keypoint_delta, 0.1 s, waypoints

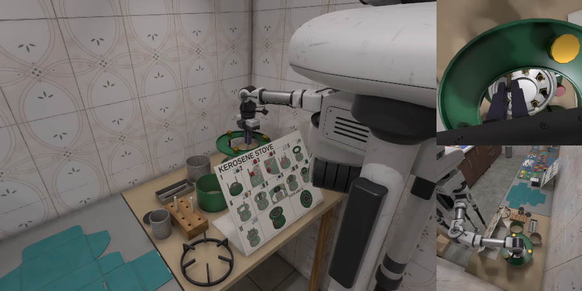R 114 513 1033, 0 100 0, 53 0 -85, 8. Base. Camera 671, -2 45 89, 100 5 0

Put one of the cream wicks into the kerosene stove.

R500520500503499496498499504 B500500500
